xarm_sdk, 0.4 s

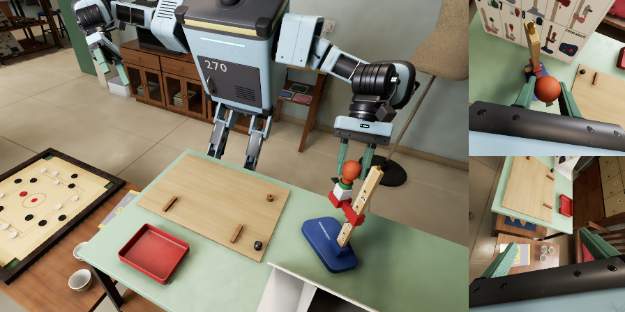R 427 -243 305, 37 66 -66, 73 24 64, 110. L 480 500 252, 52 10 -85, 13 -99 -3, 39. Base. Camera 988 424 638, -71 -31 -63, -43 90 4
right.set_servo_cartesian([426.6, -243.4, 304.8, 135.8, -23.0, 128.8])
right.set_gripper_position(850)
left.set_servo_cartesian([479.8, 500.1, 251.9, -177.9, -31.9, 6.5])
left.set_gripper_position(298)
base.move(0.0, 0.0, 0.0)

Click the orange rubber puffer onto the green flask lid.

right.set_servo_cartesian([427.1, -242.9, 305.2, 135.8, -23.0, 128.8])
left.set_servo_cartesian([480.3, 500.5, 259.1, -178.3, -31.4, 6.7])
left.set_gripper_position(0)
base.move(0.0, 0.2, 0.0)
